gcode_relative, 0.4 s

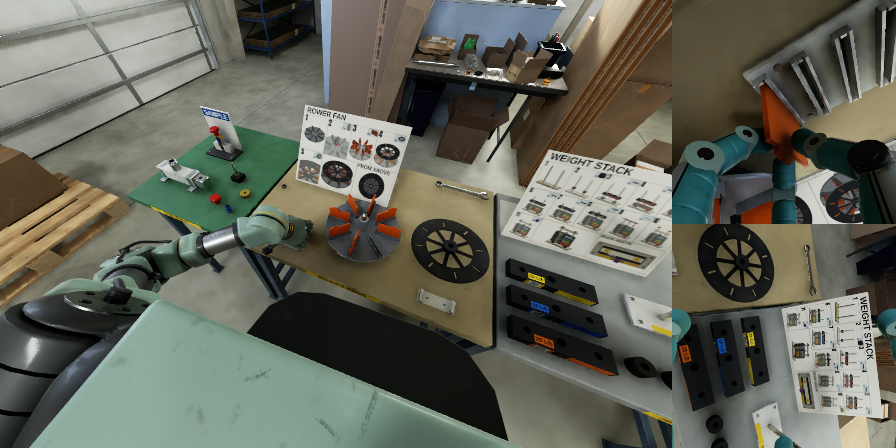R 403 -450 444, 62 26 -74, 67 -66 33, 142, tips 0 -82 147, 71 41 147, -71 41 147. L 466 268 59, 53 -4 -85, 7 100 0, 14, tips 0 15 147, 13 -7 147, -13 -7 147. Base. Head 19 52. Camera 95 23 677, 57 20 -79, 33 -94 0

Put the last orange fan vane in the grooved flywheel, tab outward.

T1 G91 G1 X-0.5 Y0.4 Z0.3
T2 G91 G1 X0.4 Y2.8 Z-1.5 A0.2 B-0.3 C0.0 S0.0
T2 M100 (thumb) 0.0 -4.1 -0.3
T2 M100 (index) -7.0 3.5 -0.1
T2 M100 (middle) 3.8 2.5 -0.1
